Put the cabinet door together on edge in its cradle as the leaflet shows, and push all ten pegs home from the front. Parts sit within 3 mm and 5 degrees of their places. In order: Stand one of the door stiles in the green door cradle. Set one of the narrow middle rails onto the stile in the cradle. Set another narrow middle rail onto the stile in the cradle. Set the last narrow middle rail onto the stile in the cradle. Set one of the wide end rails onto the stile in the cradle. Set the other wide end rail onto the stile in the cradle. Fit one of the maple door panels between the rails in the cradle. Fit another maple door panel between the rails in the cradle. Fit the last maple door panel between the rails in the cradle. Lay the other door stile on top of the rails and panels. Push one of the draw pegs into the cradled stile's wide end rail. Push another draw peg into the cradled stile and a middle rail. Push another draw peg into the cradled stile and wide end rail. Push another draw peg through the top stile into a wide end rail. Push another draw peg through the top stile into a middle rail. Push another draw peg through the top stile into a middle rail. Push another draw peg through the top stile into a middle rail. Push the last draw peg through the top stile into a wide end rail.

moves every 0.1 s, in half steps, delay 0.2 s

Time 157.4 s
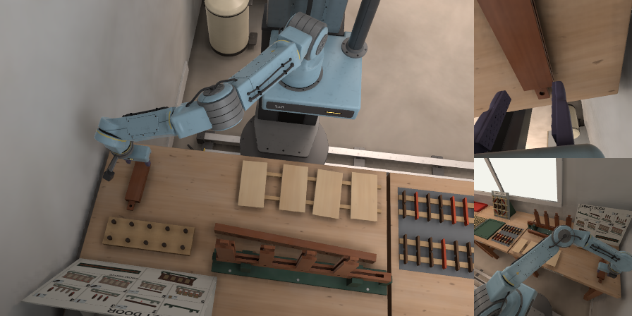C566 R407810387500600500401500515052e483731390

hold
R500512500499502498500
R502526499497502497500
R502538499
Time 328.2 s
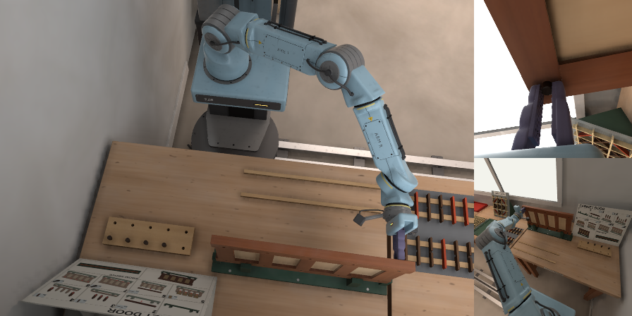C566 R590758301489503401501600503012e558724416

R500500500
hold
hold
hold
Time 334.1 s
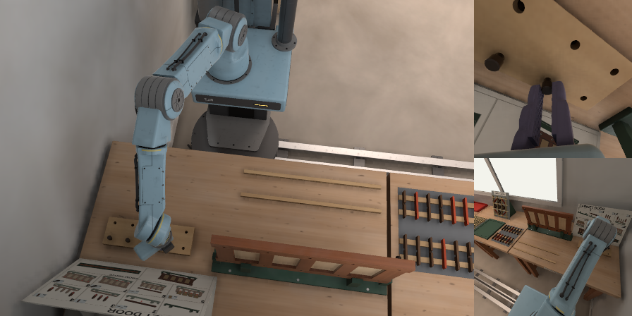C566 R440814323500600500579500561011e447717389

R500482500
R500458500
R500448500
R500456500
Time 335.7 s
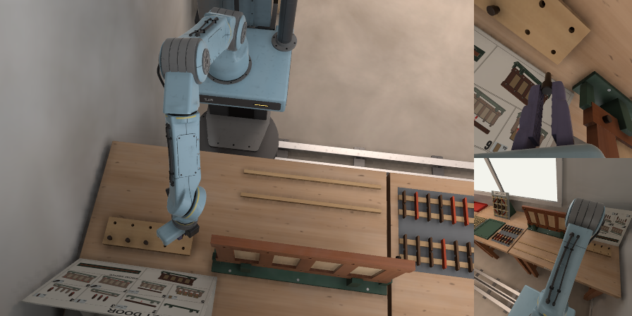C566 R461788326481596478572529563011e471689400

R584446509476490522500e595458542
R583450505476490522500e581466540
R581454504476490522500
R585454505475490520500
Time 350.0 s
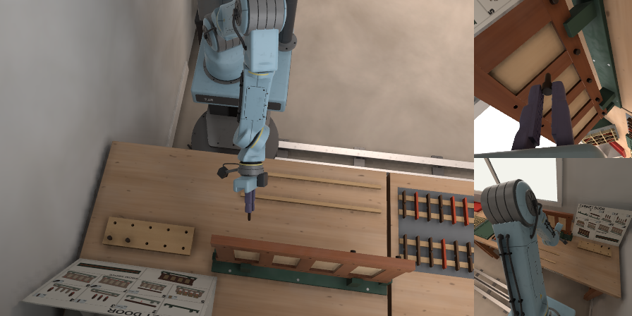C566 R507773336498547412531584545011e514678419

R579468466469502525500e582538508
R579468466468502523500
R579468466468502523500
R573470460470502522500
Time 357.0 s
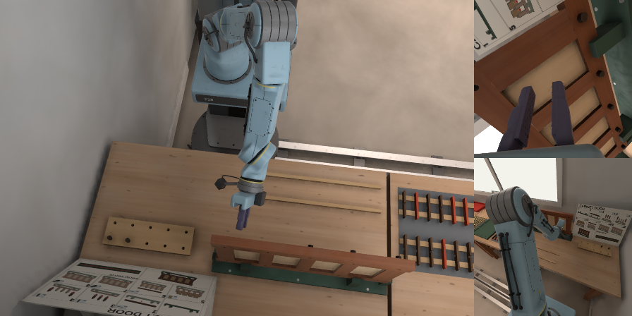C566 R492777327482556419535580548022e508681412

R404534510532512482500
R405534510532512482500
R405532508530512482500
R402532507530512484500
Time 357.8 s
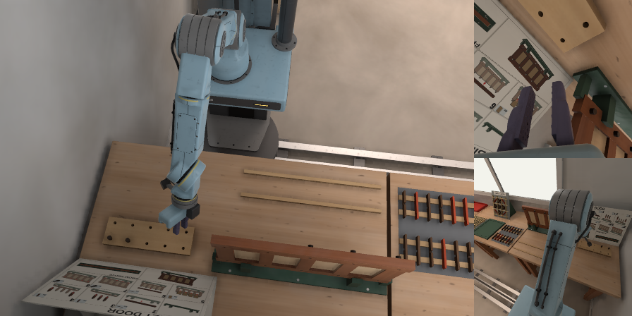C566 R450791329488590457562540568022e470686404

R404530495531516486500
R402530496532516488500
R406532495532514488500
R413532496530514489500
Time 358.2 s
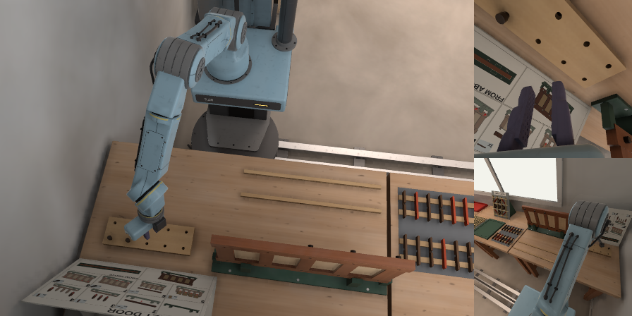C566 R429798328494598481572518567022e459698396

R426536496524512491500
R452536499515508494500
R480534499507504497500
R496518500
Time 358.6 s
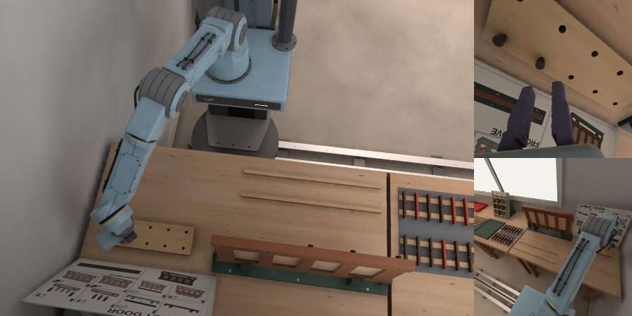C566 R413805327499600499578501563022e449715389

hold
R500500500
hold
hold
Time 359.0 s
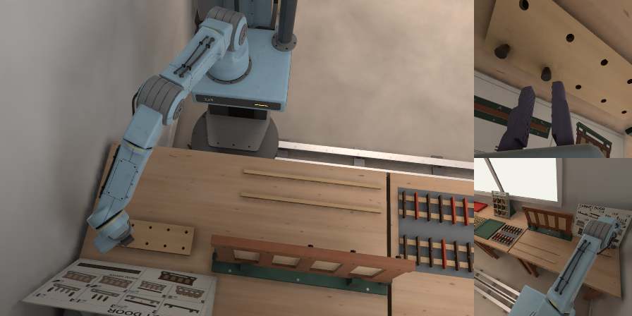C566 R413808326500600500578500562022e448718388

hold
R501520502500502500500
R501540502501502497500
R498534501
R495514498
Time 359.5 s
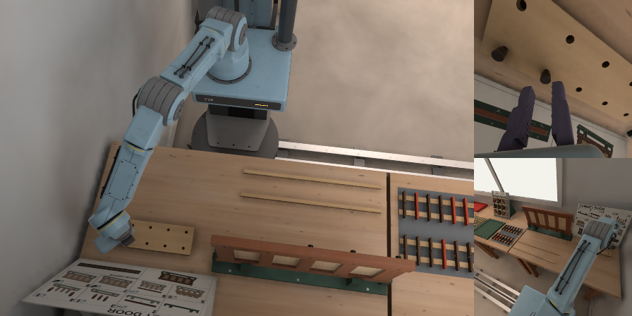C566 R413812327501600500579499561022e447721388

R497502497
hold
hold
R500498500500500500479
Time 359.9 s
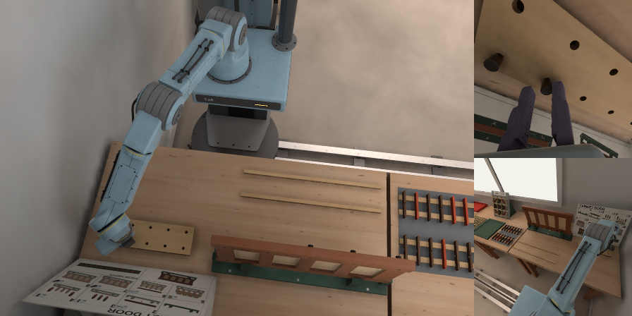C566 R412814326501600501579499561022e446723387

R500500500
hold
hold
hold
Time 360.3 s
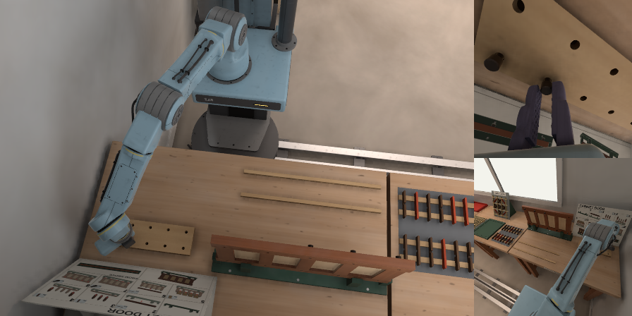C566 R412814326501600501579499561012e446723387

hold
R500496500
R500476500
R500456500
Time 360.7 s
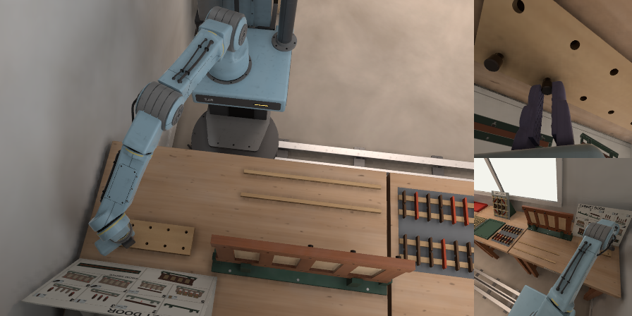C566 R412814326501600501579499561011e446722387

R500450500
R500460500
R497476499
R500492500
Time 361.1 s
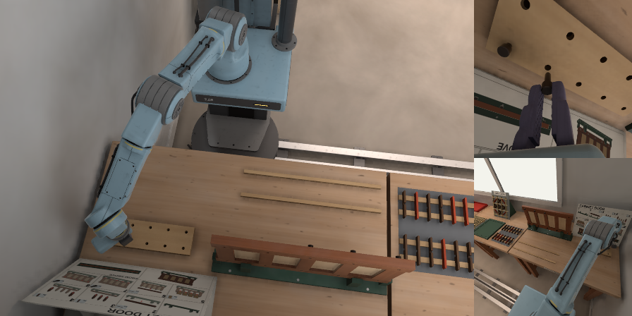C566 R412804326501600500579499561011e447717389

hold
R500500500
R503498501498500501500
R518492504491496505500
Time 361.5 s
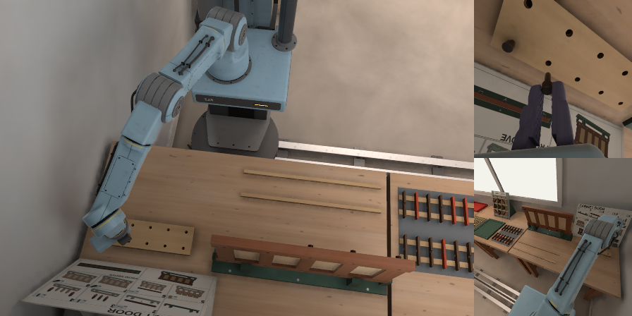C566 R412803326501600501579499561011e447717389

R538484505485494510500
R554478508479492512500
R559478508477490513500
R567474509474488516500
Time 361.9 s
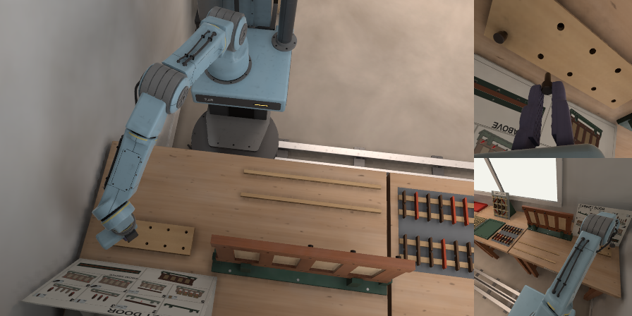C566 R419800327495599490576510564011e453706393

R576470510472486517500
R578466509470486518500
R576466508470486518500
R577468507470486518500
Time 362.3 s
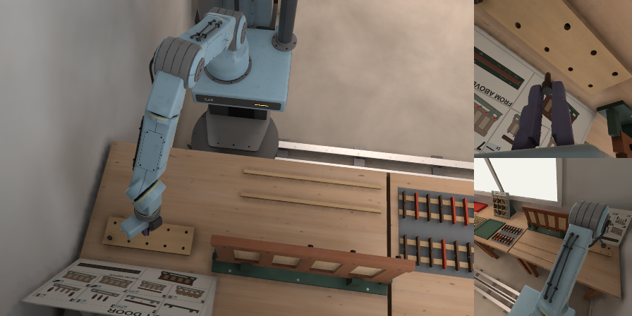C566 R435794330486594469567532566011e465691400

R577468505470488518500
R579466505468486518500
R578466503470486518500
R575466502470486518500e573482519
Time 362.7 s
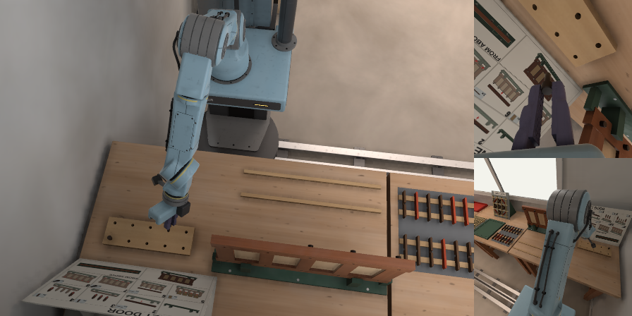C566 R452787332478582447555555562011e480682406

R577466501468486518500e572486520
R577466501468488518500e573492518
R580466498471486519500e572498516
R579466494471486519500
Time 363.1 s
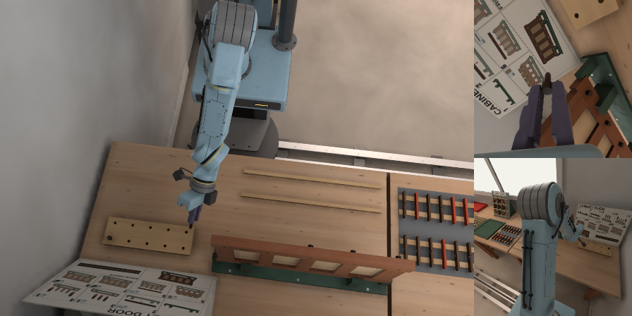C566 R468780332475564428541575552011e496679411

R576466493468486518500
R577466490468486518500
R581466487468486518500
R578466486470488518500
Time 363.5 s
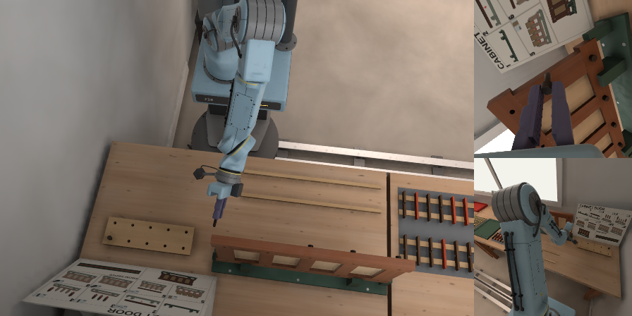C566 R485772332477543413525589537011e510680414

R578466486470488518500
R580464485468486518500
R577466482470486518500
R570470471472488517500
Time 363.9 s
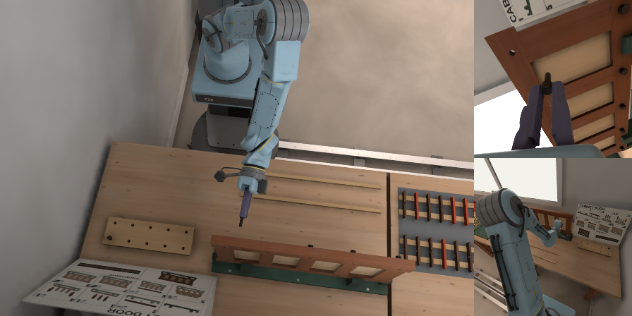C566 R502764329481519404511598517011e522684416

R561474462475488514500
R536484459484492508500
R510494464
R500500478498500501500
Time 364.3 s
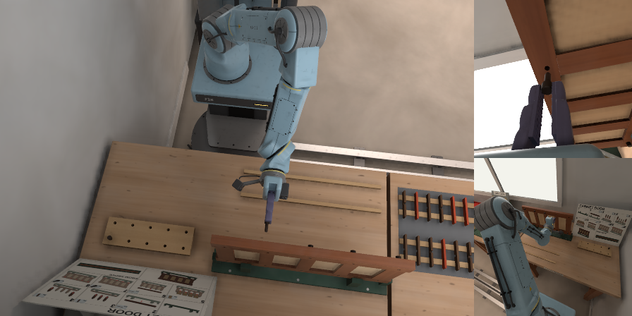C566 R515759322488500401500600500011e530690415

R499500492
hold
hold
R498500490502498499500
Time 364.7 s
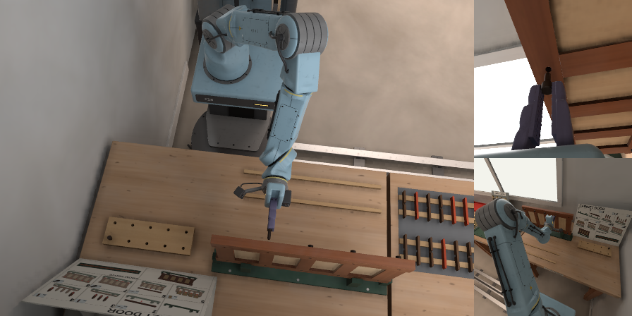C566 R515759320488499401500600499011e530691413

R497500482504496499500
R497502480e484500491
R498500484
R499500485
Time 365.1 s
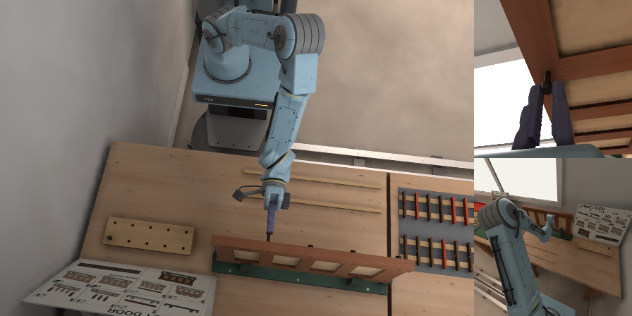C566 R514759317490501401501600501011e528691412

R499500485
R498500484
R499500485
R498502488
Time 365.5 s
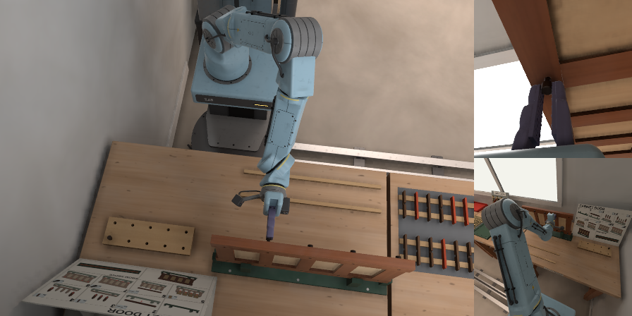C566 R514759313490501401501600501011e527692410

R498500490
R500500494
hold
hold
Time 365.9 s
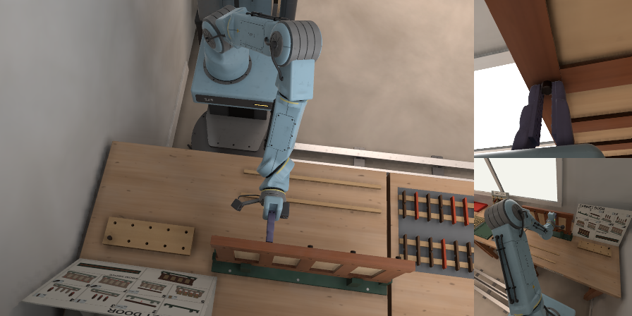C566 R514759311490501401501600501011e527693409

hold
R500500500500500500514
R500500500500500500510
hold
hold
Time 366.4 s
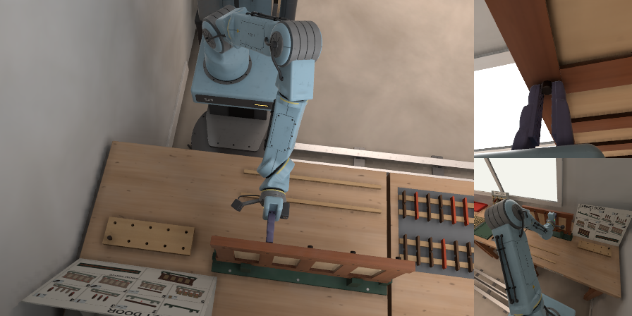C566 R514759311490501401501600501019e527693409

hold
hold
R500504500
R501506502
R500504513
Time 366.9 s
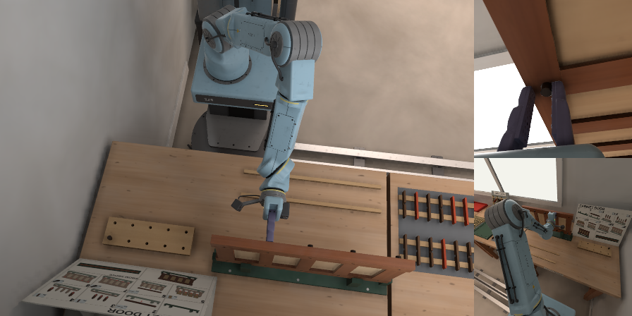C566 R514759311490501401501600501022e527693409

R500502528
R490502548505502496500
R474506557511504494500
R441510541519508489500
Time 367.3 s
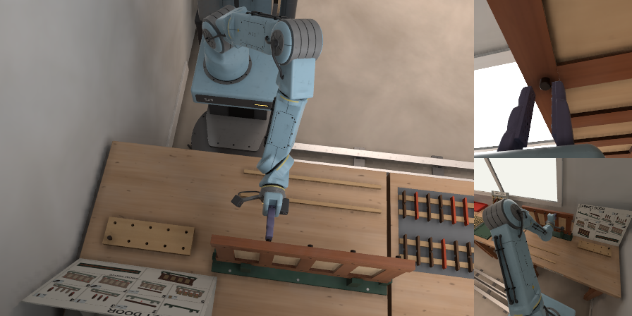C566 R513760317489503401502600502022e527691412

R411516518527512486500
R395520510530514482500
R397522509530514482500
R400522507530514484500
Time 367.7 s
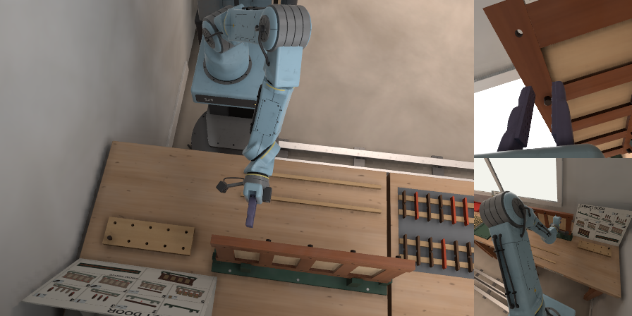C566 R496763323483521404512597519022e516684413

R402524507530514484500
R403524509530514482500
R405526508532514482500
R408528506532514482500
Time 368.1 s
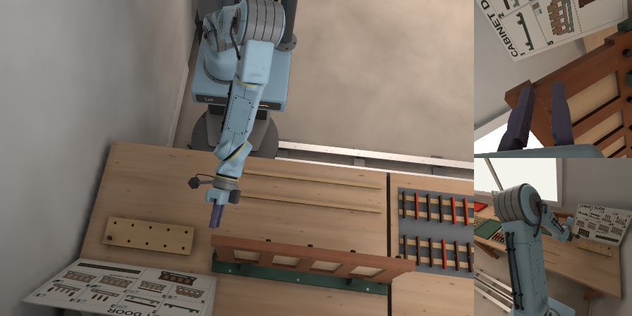C566 R474768324477544413527588538022e502680412

R407530509530514482500
R411532508530514482500
R415534506530512484500
R417536507530512484500
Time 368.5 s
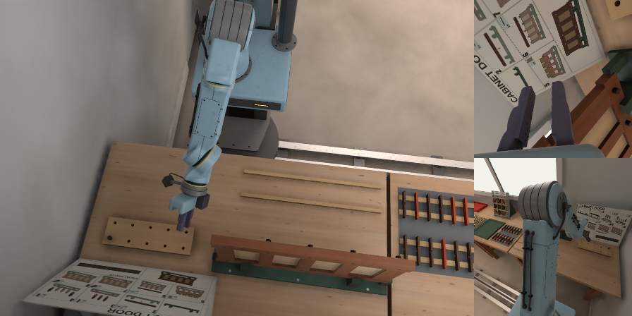C566 R454775325476566429542573553022e486679410

R415536508530514482500
R417536507530514482500
R421540506530514482500
R425542505530514482500e428542478
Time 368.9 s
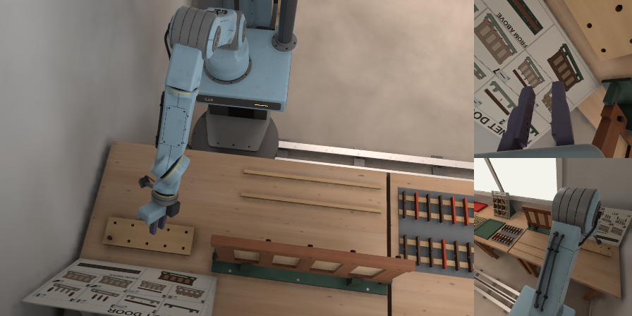C566 R436782326479583448555554563022e466683407

R425542505530514482500
R425542505532514482500
R425542505530512482500
R427540506530512484500
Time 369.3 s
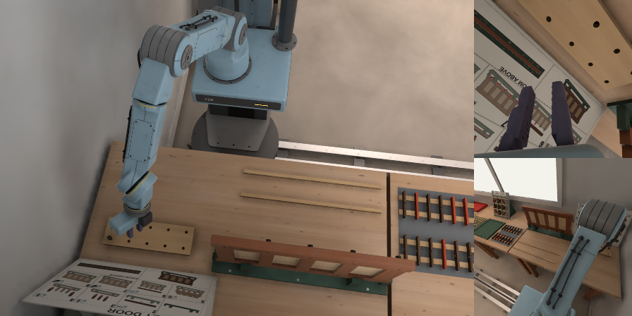C566 R420791327486594470568531567022e451694402

R429540505530514484500
R434544506529514485500
R440546505525512486500
R463542503515506490500
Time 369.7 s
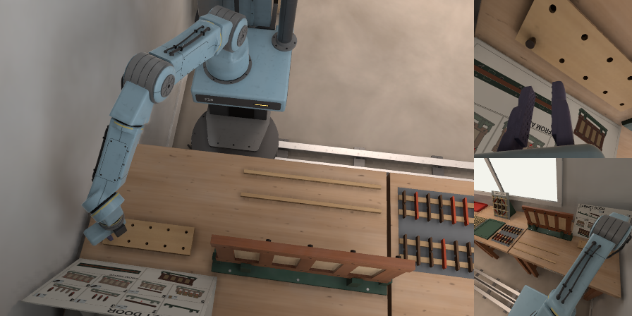C566 R404800328496600493576508564022e440712395

R485536501505502496500
R496520501
hold
hold
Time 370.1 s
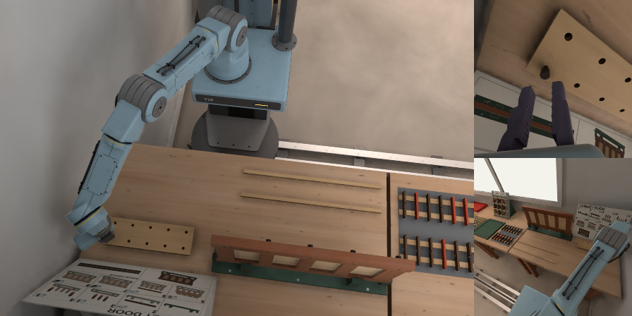C566 R399808328500600500578500562022e435723392

hold
R500522500502502499500
R501540502
R497536499501502497500
R495514498
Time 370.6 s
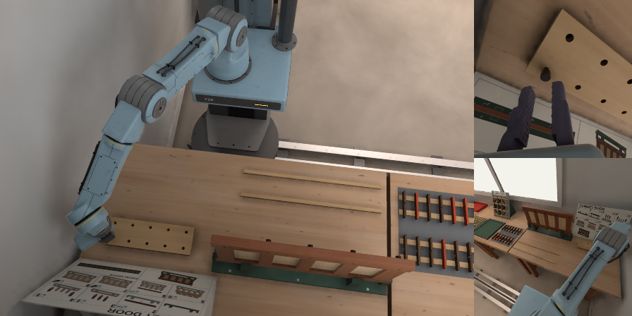C566 R399811328500600501579500562022e435726391

R497504499500500500500
R499500498
R500498500500500500479
hold
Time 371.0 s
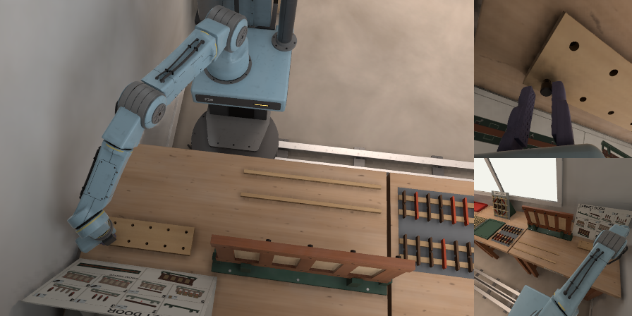C566 R398814328501600501579499561022e434728391

R500500500
hold
hold
hold
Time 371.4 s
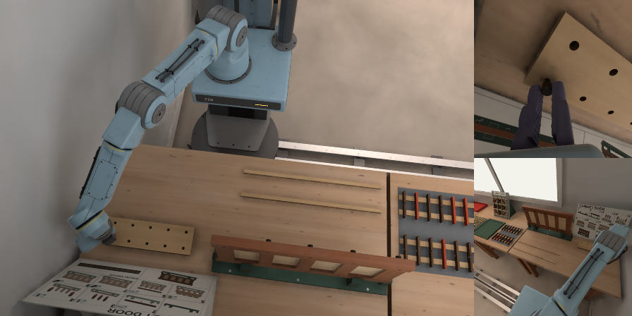C566 R398814328501600501579499561012e434728391

R500496500
R500476500
R500456500
R500450500
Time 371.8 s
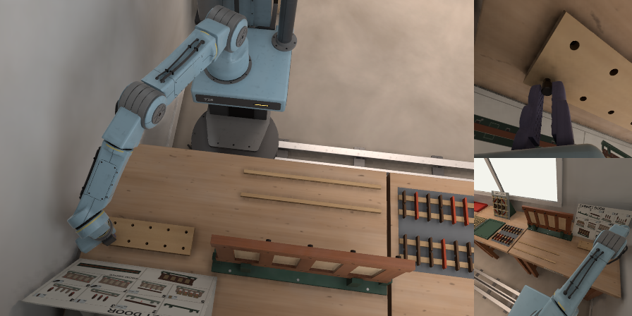C566 R398813328501600501579499561011e434727391

R499460498
R499476498
hold
hold
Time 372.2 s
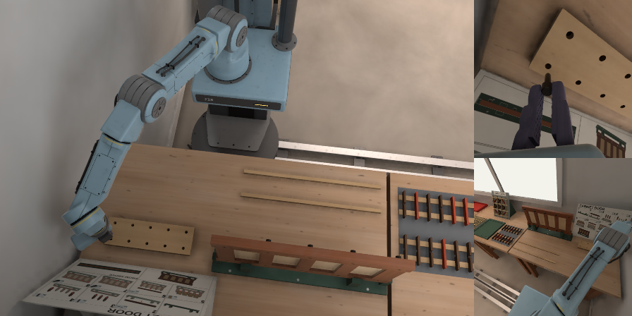C566 R398804328501600501579499561011e435722393

hold
R513494500493496505500
R530486500486494509500
R549476499479490512500
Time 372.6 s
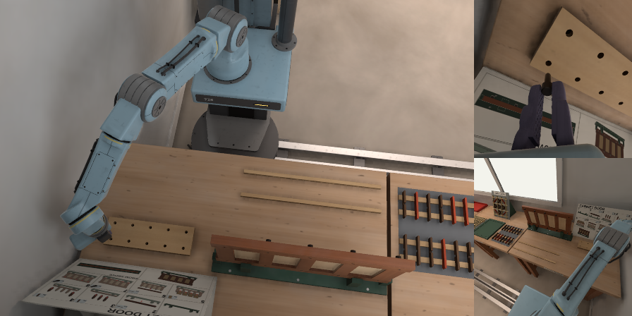C566 R399803328500600499578501562011e436720393

R557474498475488514500
R562470500472488517500
R566468499470488518500
R568468498470486518500
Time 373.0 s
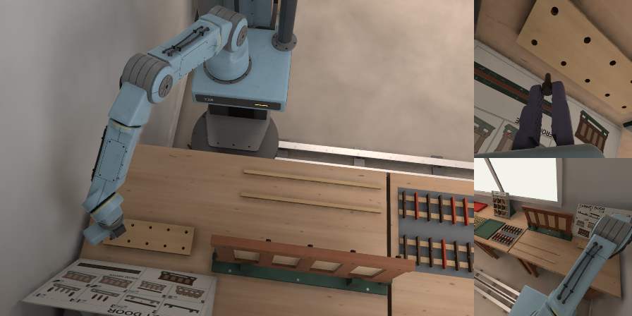C566 R410798328490598481572520566011e444703398

R564468500470486518500
R564468500470486516500
R565468497470486518500
R567466496470486518500
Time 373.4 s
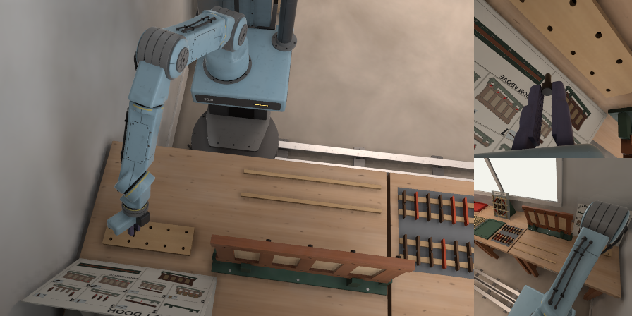C566 R425791328482589458561544566011e455690404

R568466498470486518500
R566466499470488518500
R566466499470488518500e571480508
R568466498470486518500e561484509
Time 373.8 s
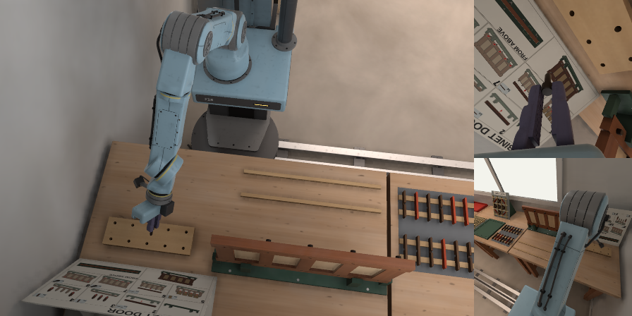C566 R440783328476574437548565559011e471683407

R566464501468486518500e559490508
R568466500470486518500e555494505
R570466497470486518500e551496504
R568466498470488518500e546500502
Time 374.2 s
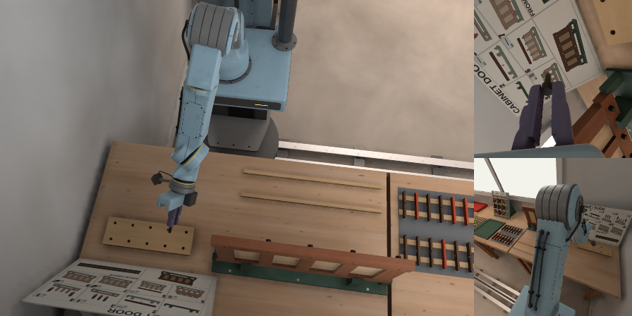C566 R454776328476555420534582546011e484680409

R568466500468486518500
R571466501469486520500
R571466501470486518500
R570466499470486518500
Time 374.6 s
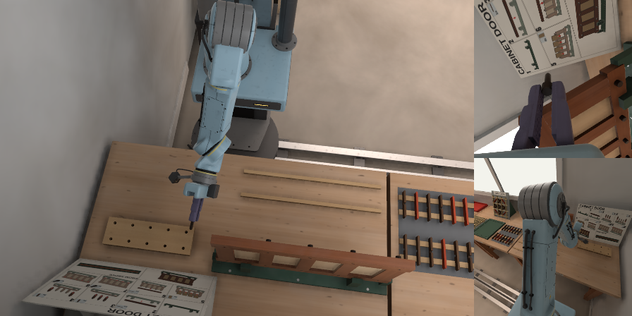C566 R469768329478532408518594528011e494680410

R568466498470486518500
R565468486470488518500
R555474475475490514500
R532484467484492508500
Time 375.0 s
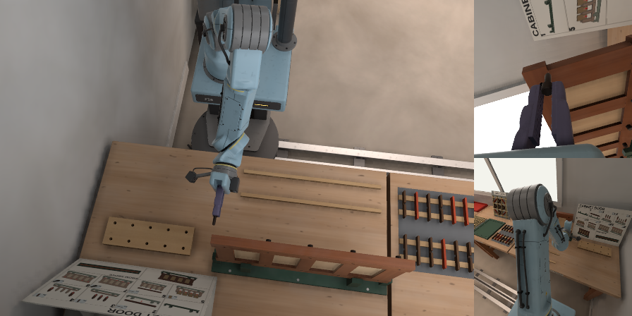C566 R484761329485508402504600508011e502682409

R510494464
R500498477498498501500
hold
hold
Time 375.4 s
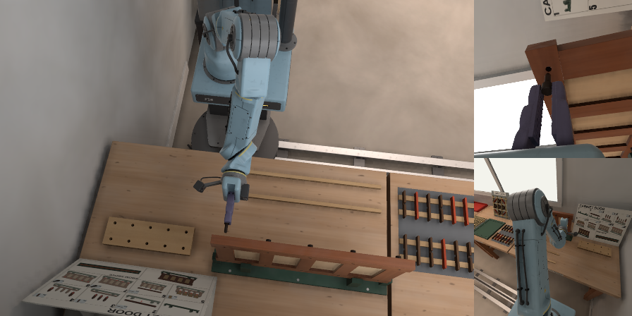C566 R488758323488500401500600500011e504685406

hold
R499502492504502499500
R498502484506502498500
R497500482504502499500
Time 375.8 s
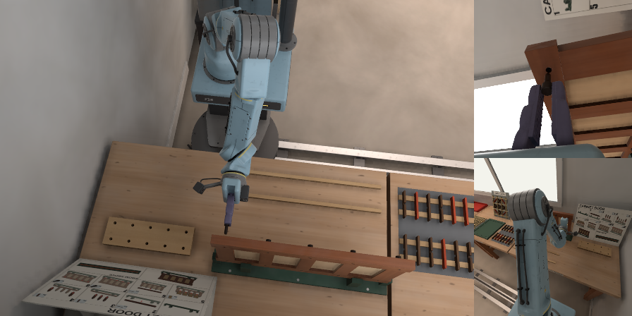C566 R488759322488501401500600501011e504685406

R496500484
R496500484
R498500484
R498502484
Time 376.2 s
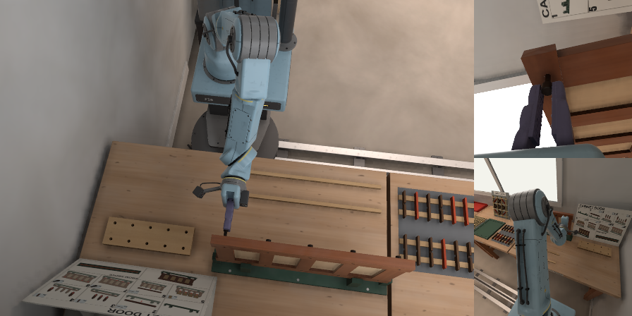C566 R487758318487503401501600503011e503686406

R498502484
R497502486
R498502488
hold
